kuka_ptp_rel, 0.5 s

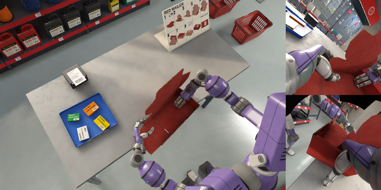R joints 63 21 -29 69 74 -93 -76, 516 -113 14, 0 4 -100, -15 99 3, 96, tips 15 -12 123, 21 104 125, 4 107 124, -12 107 122. L joints 26 14 16 85 90 -62 3, 512 186 49, 14 -97 -18, -99 -15 0, 52, tips 15 -14 124, 22 -80 125, 4 -81 125, -12 -81 122. Torso joints 480. Base. Camera 266 486 1235, 32 -29 -90, -58 -81 6

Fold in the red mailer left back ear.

R: PTP_REL {A1 0.11, A2 -0.11, A3 -0.05, A4 -0.22, A5 -0.05, A6 0.03, A7 -0.06}
R: SET_middle({middle_x -0.2, middle_y 1.1, middle_z 0.6})
L: PTP_REL {A1 -1.59, A2 -0.37, A3 0.36, A4 1.70, A5 -0.09, A6 0.42, A7 0.74}
L: GRIP(51.8)
L: SET_index({index_x -1.1, index_y -0.6, index_z 1.1})
